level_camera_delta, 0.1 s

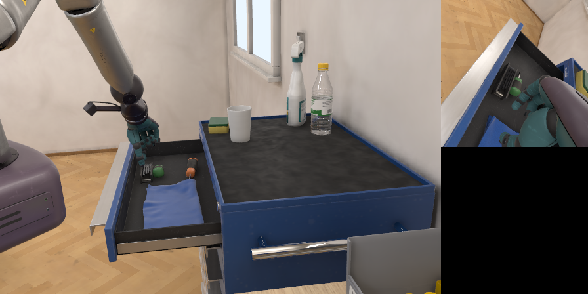R -230 380 1059, 9 99 -4, -7 5 100, 24, tips 15 20 125, 15 74 125, 7 44 74, -10 40 66, -22 39 60. Camera 445, -1 32 95, 100 4 0

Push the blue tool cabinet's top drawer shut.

R434497492507510483501t500499500i500500500m500500500r500500500l500500500
